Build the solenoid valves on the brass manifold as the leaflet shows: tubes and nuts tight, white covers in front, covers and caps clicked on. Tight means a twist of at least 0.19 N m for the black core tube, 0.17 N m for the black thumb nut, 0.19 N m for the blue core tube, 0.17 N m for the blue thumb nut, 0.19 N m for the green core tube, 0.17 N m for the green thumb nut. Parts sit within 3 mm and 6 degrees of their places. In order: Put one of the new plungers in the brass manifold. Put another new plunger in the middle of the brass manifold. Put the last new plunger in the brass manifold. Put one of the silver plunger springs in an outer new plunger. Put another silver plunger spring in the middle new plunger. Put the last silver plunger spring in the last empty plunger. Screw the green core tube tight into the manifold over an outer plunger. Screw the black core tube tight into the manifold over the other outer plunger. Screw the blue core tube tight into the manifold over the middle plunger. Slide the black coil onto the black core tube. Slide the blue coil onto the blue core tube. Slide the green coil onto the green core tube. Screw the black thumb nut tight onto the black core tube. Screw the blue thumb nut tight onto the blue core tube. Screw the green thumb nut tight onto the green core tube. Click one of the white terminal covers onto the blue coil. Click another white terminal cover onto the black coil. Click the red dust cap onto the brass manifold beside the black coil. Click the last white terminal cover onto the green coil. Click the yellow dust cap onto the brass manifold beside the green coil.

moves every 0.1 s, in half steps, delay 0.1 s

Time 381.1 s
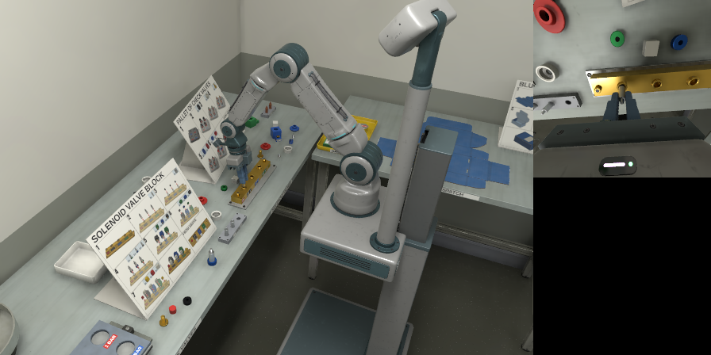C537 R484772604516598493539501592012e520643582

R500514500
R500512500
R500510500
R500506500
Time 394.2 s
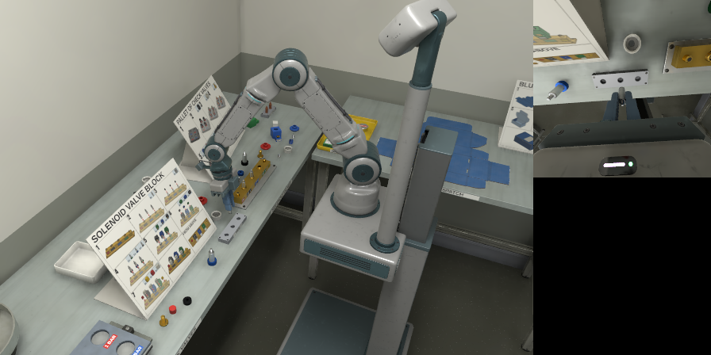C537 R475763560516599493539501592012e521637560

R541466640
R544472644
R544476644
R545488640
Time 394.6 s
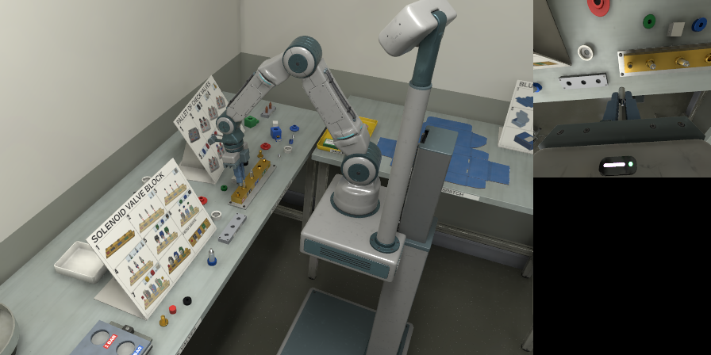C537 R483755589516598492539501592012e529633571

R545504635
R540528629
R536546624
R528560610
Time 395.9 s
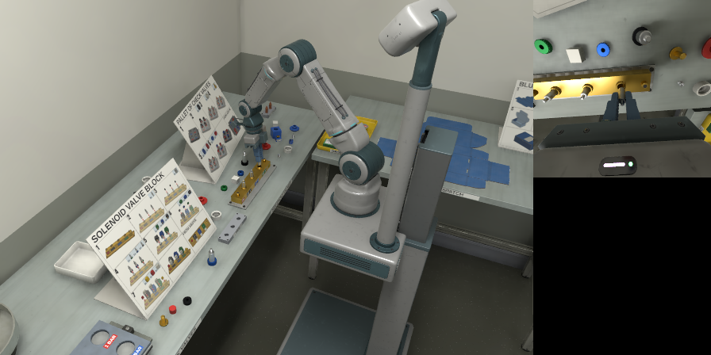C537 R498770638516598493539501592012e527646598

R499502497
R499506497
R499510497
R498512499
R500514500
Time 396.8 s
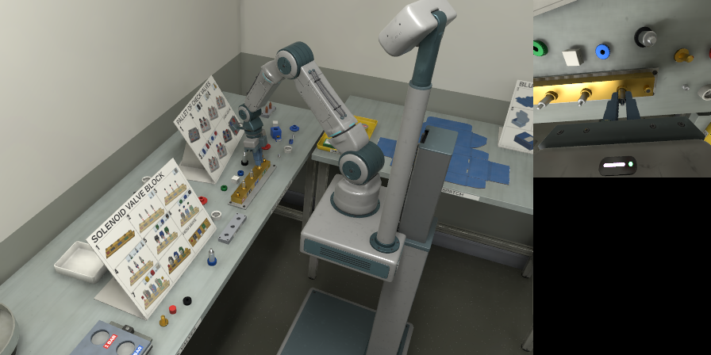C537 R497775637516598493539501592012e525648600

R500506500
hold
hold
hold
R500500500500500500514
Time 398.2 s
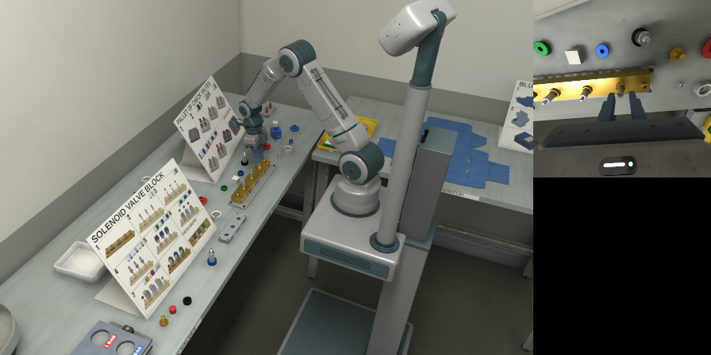C537 R498769638515599493540500592025e527645598

R545484576505522508500
R558514593507528511500
R563538597508530513500
R560554594509528512500
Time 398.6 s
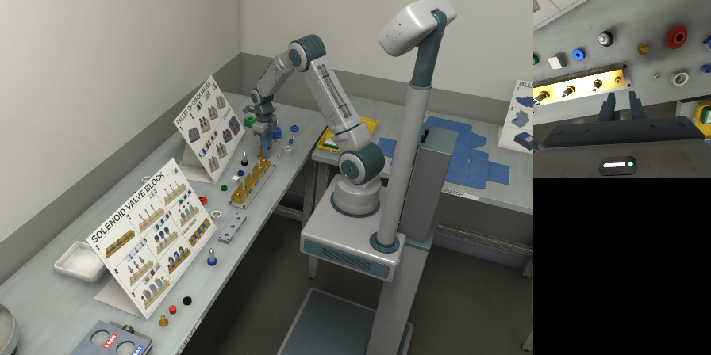C537 R507765652508600494553500585025e535644603

R549554575509524510500
R536544553506518506500
R521526531504510506500
R508510513
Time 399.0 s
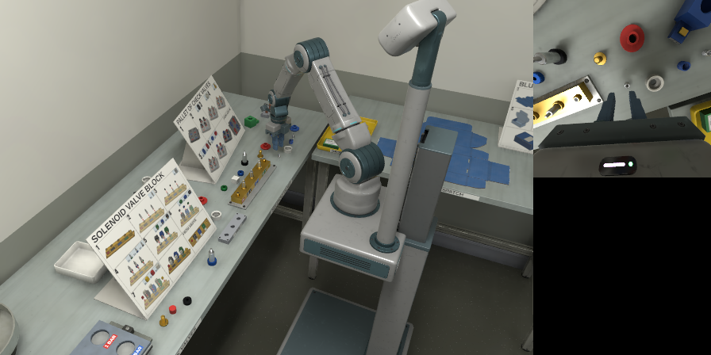C537 R517775668501600499567501574025e539650615

R502502501
hold
hold
hold
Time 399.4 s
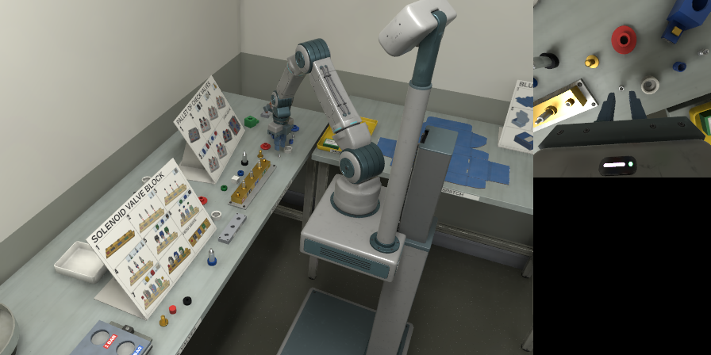C537 R518776670499600500568501573025e540651616

R498518499
R498536499
R496548499
R496546499
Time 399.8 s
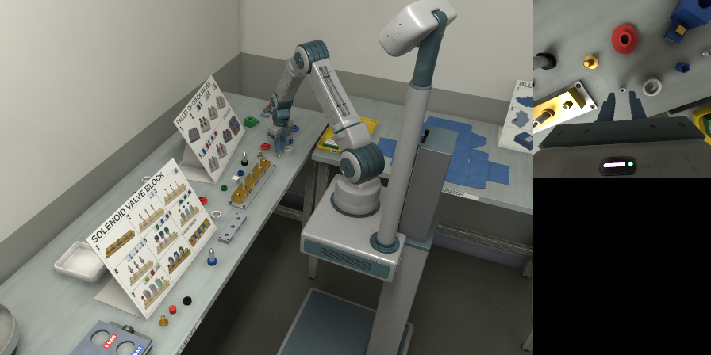C537 R518780670499600500568501573025e539653618

R498534499
R500518500
hold
R500502500
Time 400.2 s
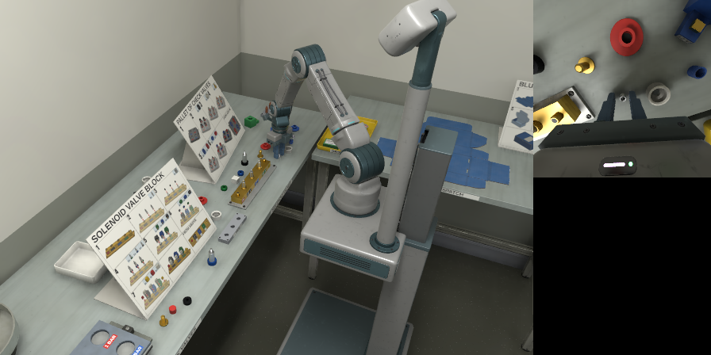C537 R517787670499600500568501573025e538658621

R500500500500502500475
R500500500
hold
hold
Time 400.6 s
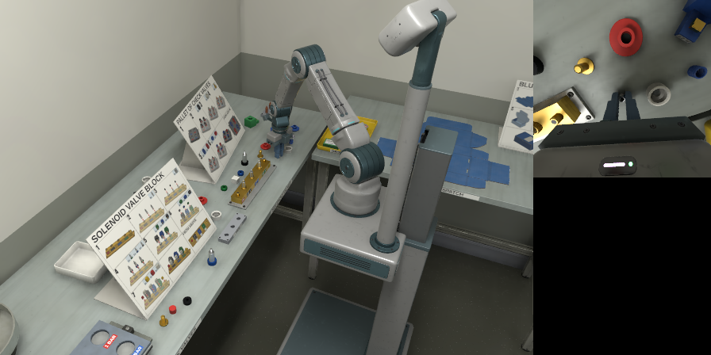C537 R517787670499600500568501573011e538658621

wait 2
R500488500
R501474498
R497452490
R489436479
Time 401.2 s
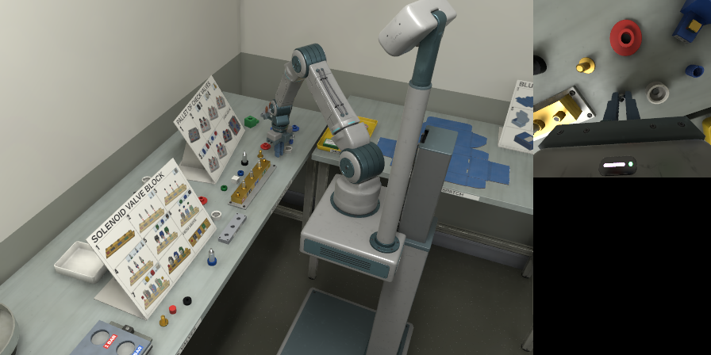C537 R517785669499600500568501573011e538656620

R478428460
R468428442
R452442421
R442462407
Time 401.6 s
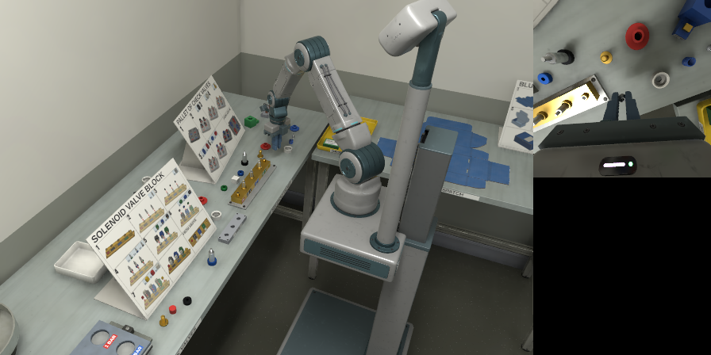C537 R514771662499600500569501573011e539646610

R439484405
R442498413
R454506432
R468508452
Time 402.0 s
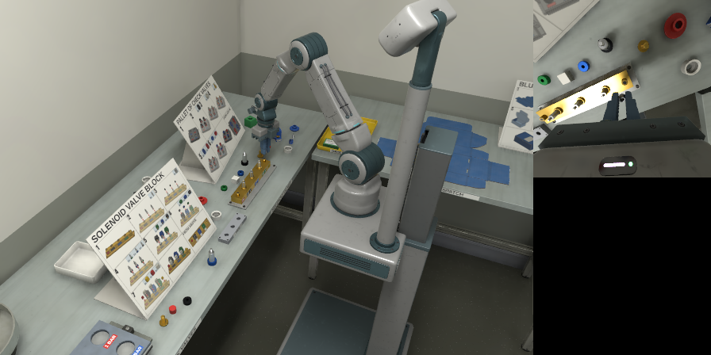C537 R501766644499600500568500573011e534640597

R483504477
hold
R500500500
hold
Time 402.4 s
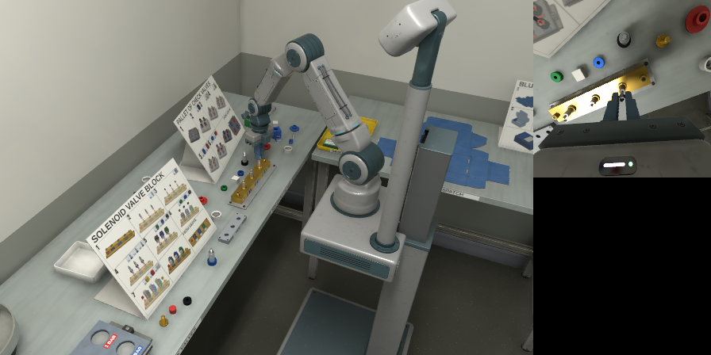C537 R497767637499600500568501573011e532640594

hold
R500504500
R499506502
R499508502
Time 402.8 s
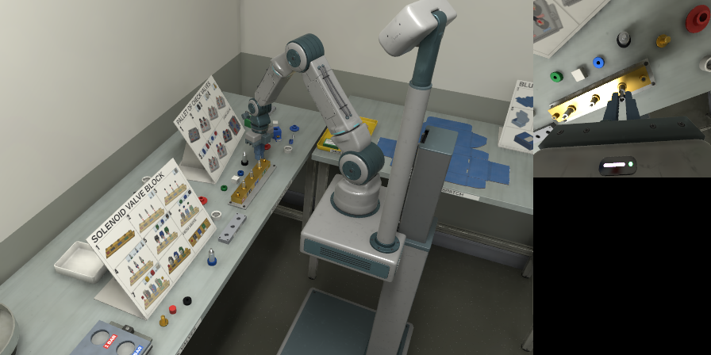C537 R497768637499600500569501573011e532640594

R499510502
R500512500
R500512500
R500510500
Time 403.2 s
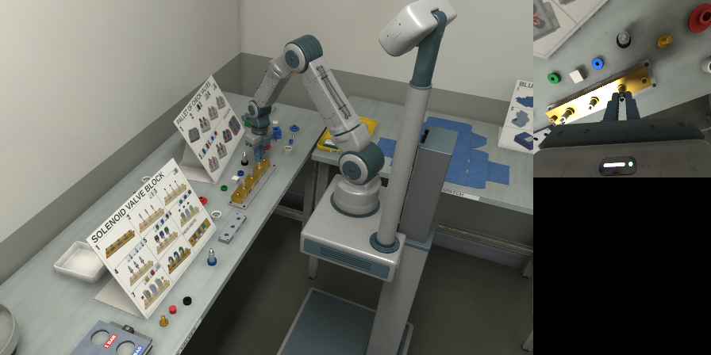C537 R497770638499600500568501573011e531641596

R500508500
hold
hold
hold
R500500500501498498515
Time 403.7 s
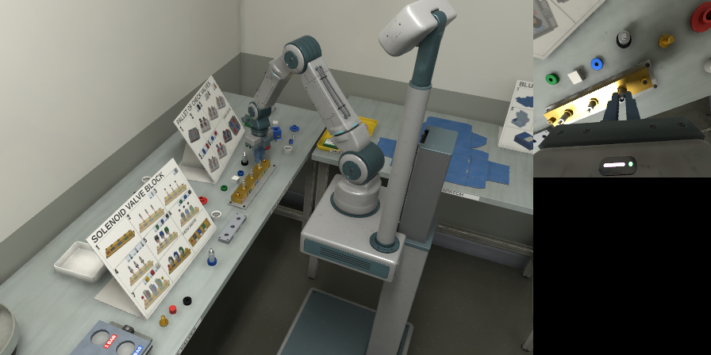C537 R497771638499600500569501573011e530642596

R500500500501498498514
R500500500500500500500
hold
R501492503
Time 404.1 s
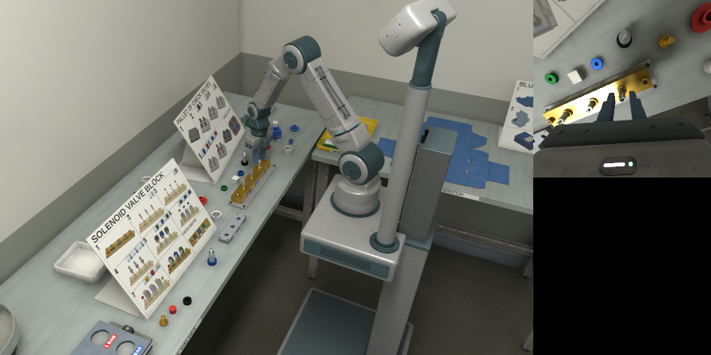C537 R497771638500600500568500573025e530642596

R504480506500502500500
R511464521500506500500
R523448542500510500500
R537448569500516500500
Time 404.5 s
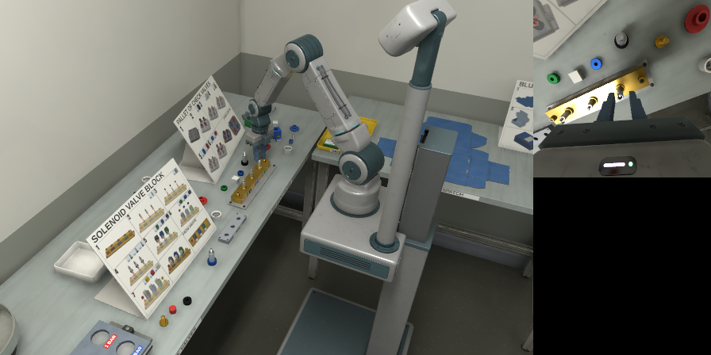C537 R498768639500600500569500572025e532640595

R549464588500520500500
R557488608500524500500
R559510619500524500500
R561524624500524500500
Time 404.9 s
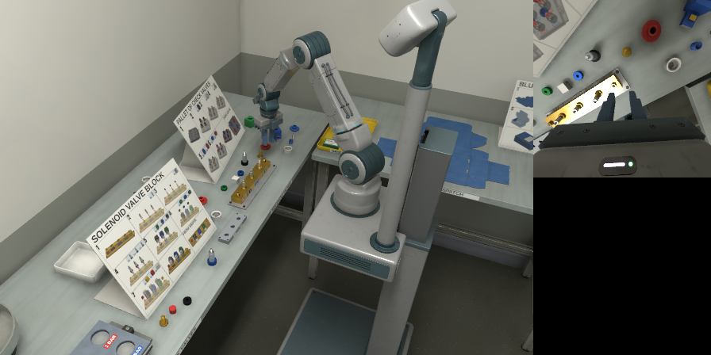C537 R507760656499600500578500562025e537640601

R561532624500524500500
R562538622500524500500
R564544623500524500500
R561544618502524501500
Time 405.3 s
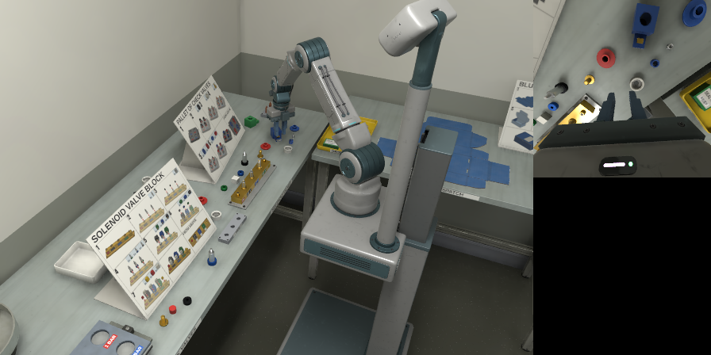C537 R520766682500600499588501548025e540652617

R557542608502524501500
R544536588502520501500
R533528567502514501500
R519516541503508499500
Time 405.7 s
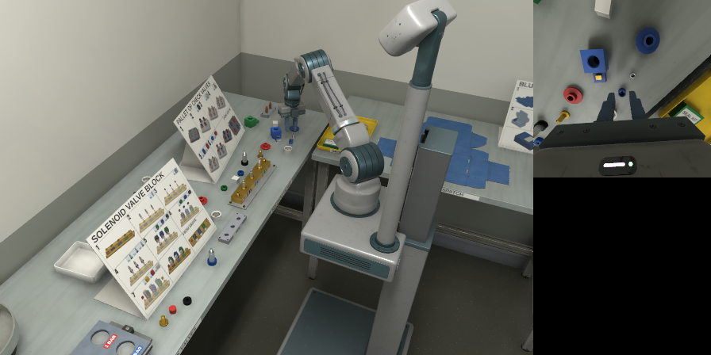C537 R532775703499600499595501533025e545668631

R509506516
R501500503500500500500
hold
R500500500
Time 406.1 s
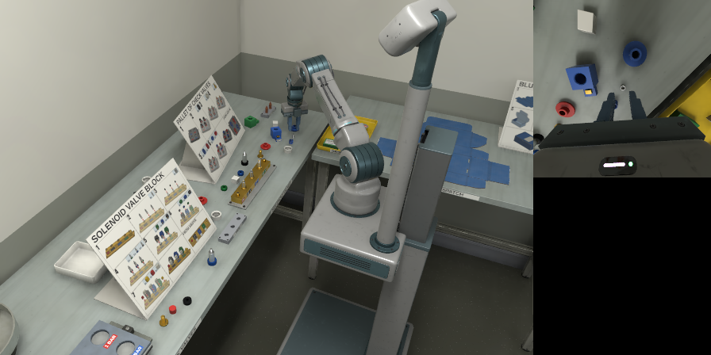C537 R534777709500600500596500529025e546672634

hold
R498500499
R500502500
R501518503
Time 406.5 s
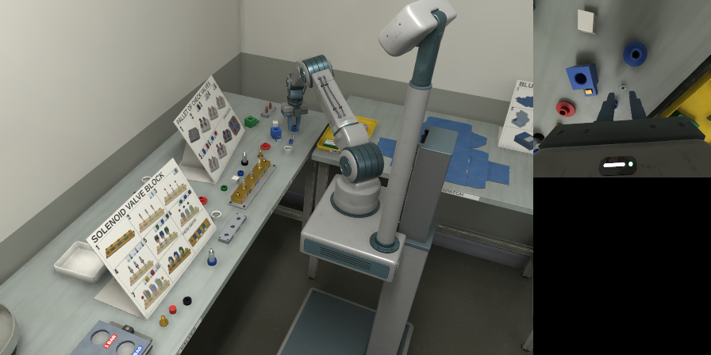C537 R534777709500600500596501530025e546673634

R501534503
R501546503
R501544503
R502532501
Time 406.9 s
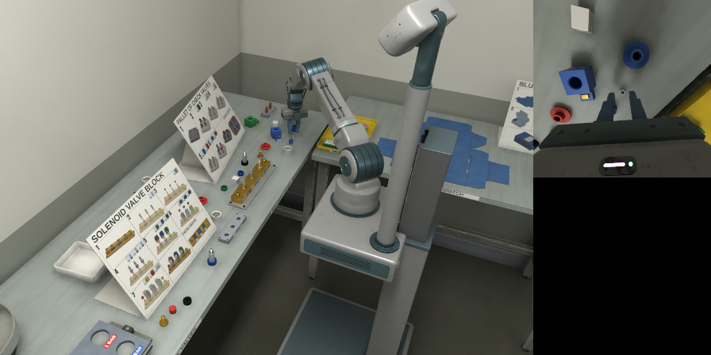C537 R534782709500600500596500530025e546676636

R502516501
R500506500
hold
R500500500
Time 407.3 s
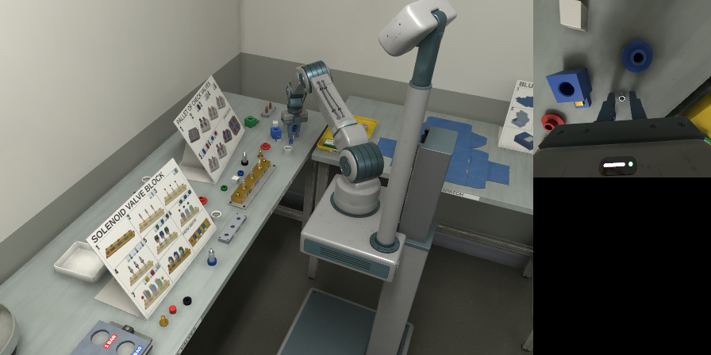C537 R535787709500600500596501530025e546679637

R500500500500500500475
hold
hold
hold
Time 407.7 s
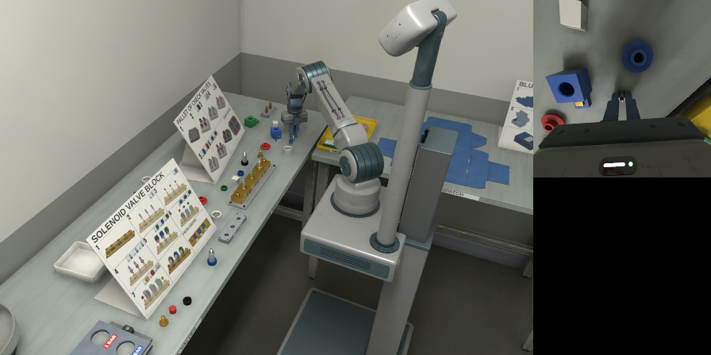C537 R534787709500600500596501530011e546679637

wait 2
R500486500
R500472500
R495448492500502500500
R487432478500504500500
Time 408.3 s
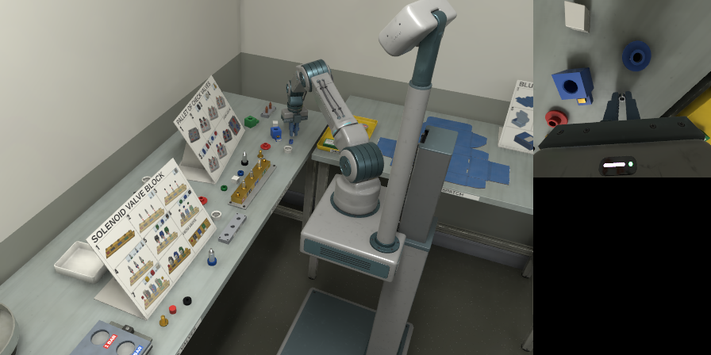C537 R534784709500600500596501529011e546678637

R476416455500506500500
R465414432500508500500
R456416412500512500500
R450428399498512499500
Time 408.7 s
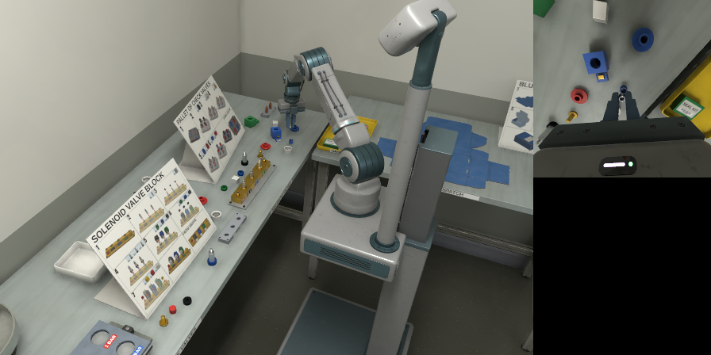C537 R529767699499600500597501525011e544663628

R444448386498514499500
R440470378498514499500
R438488371500514500500
R439498369498512499500
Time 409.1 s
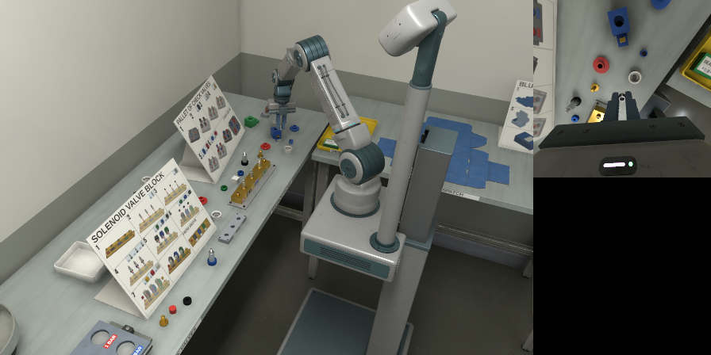C537 R517758676499600500599501515011e539647611

R436504371498512499500
R435508374498514499500
R436516372500514500500
R439524374500514500500
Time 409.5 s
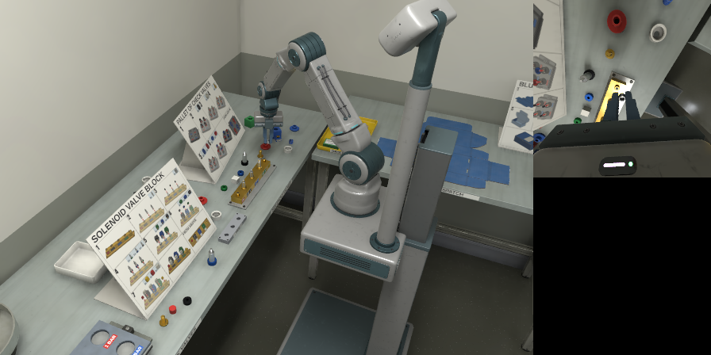C537 R504759649500600500600500505011e533639595

R443532381500512500500
R446536395498512499500
R459532419498508499500
R474522444500506500500
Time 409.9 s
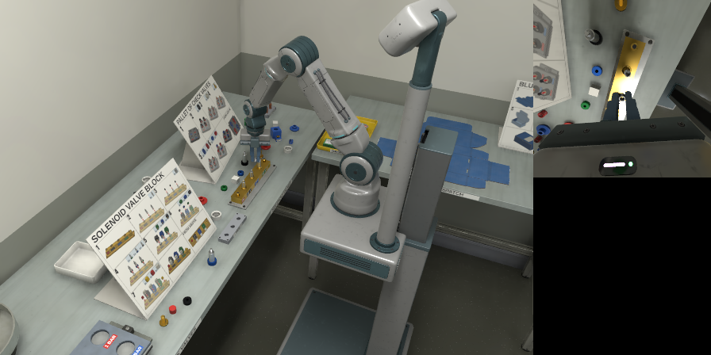C537 R492765626500600500600500497011e526638583

R487510472
hold
hold
hold
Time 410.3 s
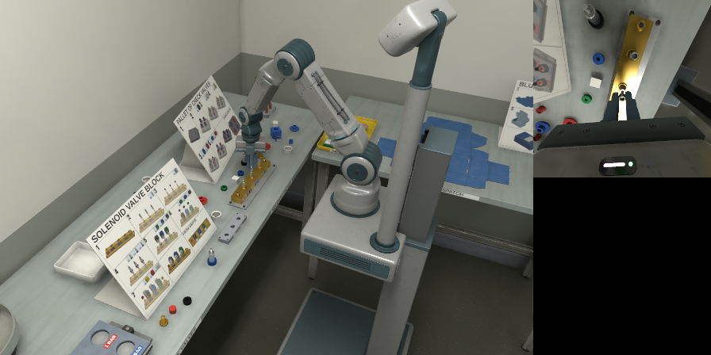C537 R490767621500600500600500495011e524639579

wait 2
R500502500
R503504499
R503508499
R500510500
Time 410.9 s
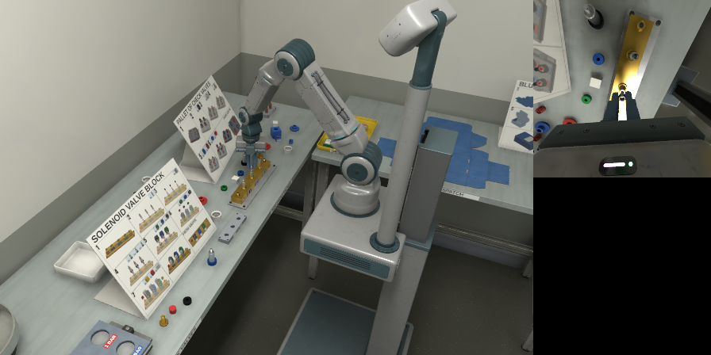C537 R490768621500600500600500495011e524639579

R500512500
R500510500
R500510500
R500508500
